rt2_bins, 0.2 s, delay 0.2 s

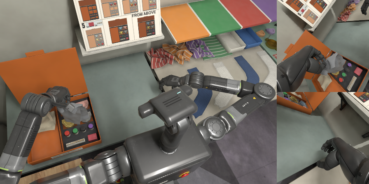R 373 -212 918, 8 7 -99, 73 67 11, 45, tips 15 17 125, 21 77 125, 4 77 125, -13 78 122, -28 79 109. L 349 327 1115, 1 -1 -100, -89 46 -1, 0, tips 16 -42 121, 20 -57 124, 4 -54 124, -12 -52 122, -28 -54 109. Base. Camera -114 215 1901, 46 -23 -86, -34 -94 7

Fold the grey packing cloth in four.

0 128 127 127 128 128 128 135 128 128 128 128 128 128 128 128 128 128 128 128 128 128 128 135 104 127 127 127 105 255 128 128 128 128 128 128 128 128 128 128 128 128 128 128 128 128 128 128
